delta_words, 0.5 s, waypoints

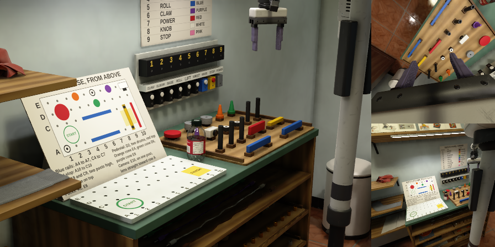R 261 246 1808, 0 100 0, -96 0 -29, 71. Base. Camera 568, 0 27 96, 100 -1 0

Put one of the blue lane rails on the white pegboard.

R left 10 down 74 near 44 cw 20 close 41
